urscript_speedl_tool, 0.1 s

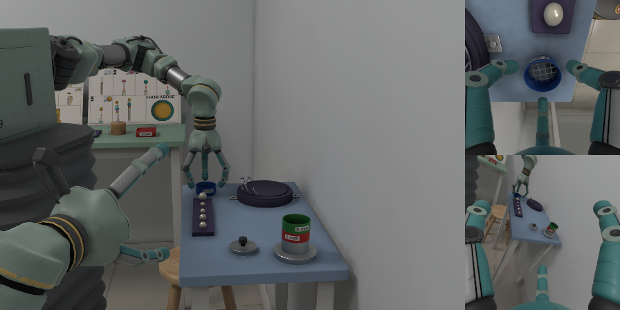R -133 237 621, 28 7 96, 96 1 -28, 142, tips 0 -82 147, 71 41 147, -71 41 147. L -74 440 1308, 0 100 0, -82 0 -57, 73, tips 0 45 147, 39 -23 146, -39 -22 146. Base. Camera 1279, 0 27 96, 100 0 0

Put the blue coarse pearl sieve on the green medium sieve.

speedl(in_tool([0.000, 0.000, 0.000, 0.00, 0.00, 0.00]), a=5) # right
rq_move(0) # right
set_thumb([0.000, 0.000, 0.000]) # right
set_index([0.000, 0.000, 0.000]) # right
set_middle([0.000, 0.000, 0.000]) # right
speedl(in_tool([-0.002, 0.001, 0.030, 0.00, 0.00, 0.00]), a=5) # left
rq_move(122) # left
set_thumb([0.000, 0.000, 0.000]) # left
set_index([0.000, 0.000, 0.000]) # left
set_middle([0.000, 0.000, 0.000]) # left
set_base([0.000, 0.000, 0.00])
